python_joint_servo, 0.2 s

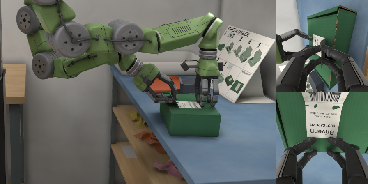R joints -19 27 51 24 42 -122 -31, 618 -18 91, 5 1 -100, -2 100 1, 26, tips 19 -21 146, 18 21 146, -18 20 146, -18 -21 146. L joints -43 -23 36 102 -8 -85 62, 501 -14 102, 80 -4 -60, -59 3 -80, 0, tips 19 5 145, 18 -5 146, -18 -4 145, -18 6 145. Torso joints 734. Base. Camera 162 -1470 531, 15 95 -27, 99 -14 5
right.servo_j([-0.325, 0.466, 0.887, 0.414, 0.731, -2.128, -0.533])
right.gripper.move(0.026)
right.move_thumb(0.019, -0.021, 0.146)
right.move_index(0.018, 0.021, 0.146)
right.move_middle(-0.018, 0.020, 0.146)
right.move_ring(-0.018, -0.021, 0.146)
left.servo_j([-0.746, -0.408, 0.620, 1.784, -0.147, -1.485, 1.089])
left.gripper.move(0.000)
left.move_thumb(0.019, 0.005, 0.145)
left.move_index(0.018, -0.005, 0.146)
left.move_middle(-0.018, -0.004, 0.145)
left.move_ring(-0.018, 0.006, 0.145)
torso.move(0.734)
base.move(0.000, 0.000, 0.000)

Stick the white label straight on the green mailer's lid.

right.servo_j([-0.331, 0.441, 0.873, 0.431, 0.704, -2.099, -0.541])
right.gripper.move(0.048)
right.move_thumb(0.019, -0.023, 0.147)
right.move_index(0.018, 0.040, 0.151)
right.move_middle(-0.018, 0.021, 0.146)
right.move_ring(-0.018, -0.021, 0.147)
left.servo_j([-0.755, -0.416, 0.634, 1.802, -0.145, -1.505, 1.094])
left.move_thumb(0.019, -0.023, 0.126)
left.move_index(0.018, 0.034, 0.114)
left.move_middle(-0.018, 0.034, 0.114)
left.move_ring(-0.018, -0.034, 0.115)
